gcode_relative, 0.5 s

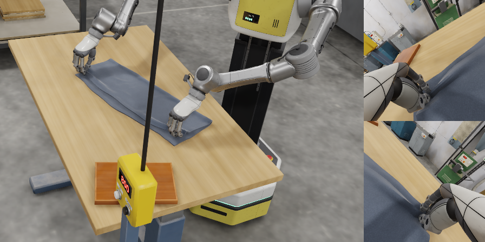R 409 -661 19, 3 -1 -100, 92 -39 3, 0, tips 19 50 131, 26 64 136, 6 62 136, -11 55 132. L 633 -175 19, 4 -2 -100, -92 39 -4, 0, tips 19 -49 132, 27 -63 136, 6 -61 136, -11 -54 132. Camera 2057 150 1143, -79 -17 -59, -30 95 13

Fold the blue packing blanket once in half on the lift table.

T1 G91 G1 X4.8 Y-1.2 Z21.7
T1 M100 (thumb) 0.0 1.0 -0.6
T1 M100 (middle) -0.5 -1.3 -0.5
T2 G91 G1 X4.8 Y-1.2 Z21.7
T2 M100 (thumb) 0.0 -0.4 0.0
T2 M100 (middle) -1.0 0.9 -0.4
